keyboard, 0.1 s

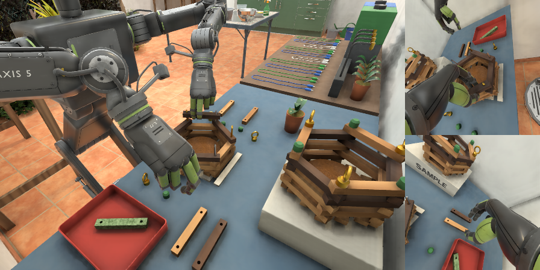R -59 321 270, -1 100 0, 83 1 -55, 33, tips 15 23 124, 24 71 125, 6 71 125, -10 40 66, -21 39 59. L -29 368 580, -6 100 0, 0 0 100, 14, tips 15 -30 124, 24 -58 126, 6 -59 125, -10 -43 56, -22 -41 51. Base. Camera 482, -2 62 78, 100 3 0

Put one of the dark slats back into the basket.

L> f2 x14
